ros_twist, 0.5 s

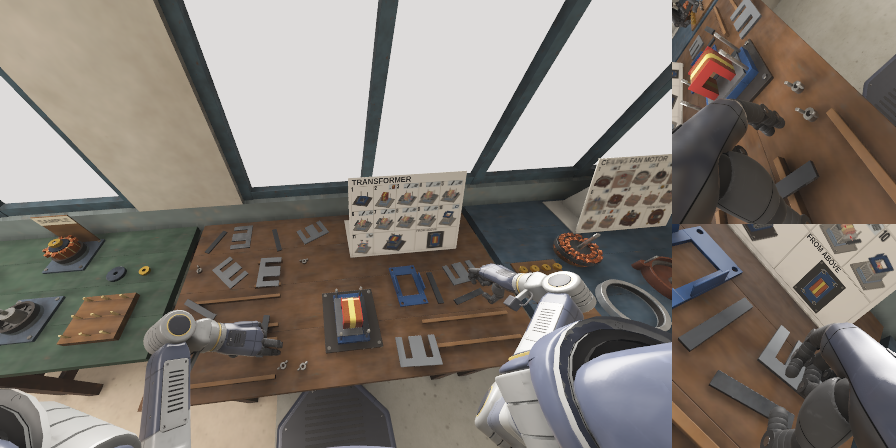R 366 -491 862, 0 1 -100, 96 27 0, 18, tips 17 23 106, 17 69 108, 6 44 75, -10 40 66, -21 39 60. L 270 192 851, 12 -1 -99, 9 100 0, 96, tips 15 12 123, 23 -106 124, 6 -106 125, -10 -40 66, -21 -39 60. Base. Camera 109 -9 1539, 65 -7 -76, -10 -99 0

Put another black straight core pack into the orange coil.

right_twist: {linear: {x: 0.002, y: 0.000, z: -0.082}, angular: {x: 0.00, y: 0.00, z: 0.00}}
right_gripper: {position: 0.016}
right_thumb: {thumb_x: 0.000, thumb_y: 0.000, thumb_z: 0.001}
right_index: {index_x: -0.001, index_y: 0.004, index_z: 0.000}
right_middle: {middle_x: 0.000, middle_y: 0.000, middle_z: -0.001}
right_ring: {ring_x: 0.001, ring_y: 0.000, ring_z: -0.001}
right_little: {little_x: -0.002, little_y: 0.000, little_z: -0.001}
left_twist: {linear: {x: 0.000, y: 0.000, z: 0.000}, angular: {x: 0.00, y: 0.00, z: 0.00}}
left_gripper: {position: 0.096}
left_thumb: {thumb_x: 0.000, thumb_y: 0.000, thumb_z: 0.000}
left_index: {index_x: 0.000, index_y: 0.000, index_z: 0.000}
left_middle: {middle_x: 0.000, middle_y: 0.000, middle_z: 0.000}
left_ring: {ring_x: 0.000, ring_y: 0.000, ring_z: 0.000}
left_little: {little_x: 0.000, little_y: 0.000, little_z: 0.000}
cmd_vel: {linear: {x: 0.000, y: 0.000}, angular: {z: 0.000}}
